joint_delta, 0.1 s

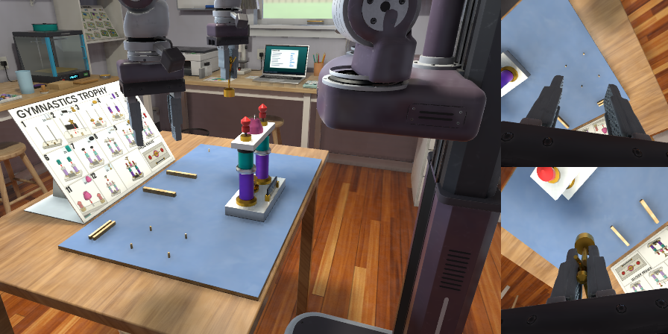R joints -15 21 11 111 -1 36 50, 412 -99 314, 0 -1 -100, 57 82 -1, 13. L joints 18 18 22 112 0 28 -63, 381 292 275, 0 0 -100, 71 70 0, 53. Torso joints 800. Base. Camera 41 790 471, 30 -86 -40, -94 -33 0

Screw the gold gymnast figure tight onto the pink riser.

R471483503516509500616487 L500500500500500500499500 B500500500
